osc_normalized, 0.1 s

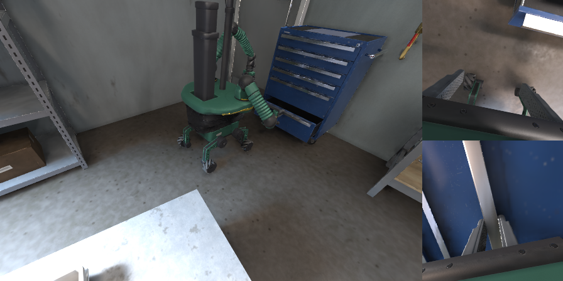R 585 -264 337, 100 0 0, 0 0 -100, 24. L 439 96 499, 0 0 -100, 0 -100 0, 110. Base. Camera -875 -964 1166, 50 59 -64, 78 -62 4

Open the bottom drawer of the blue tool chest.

[-0.142, 0.000, 0.000, 0.000, 0.000, 0.000, 1.00, 0.000, 0.000, 0.000, 0.000, 0.000, 0.000, -1.00, 0.000, 0.000, 0.000]
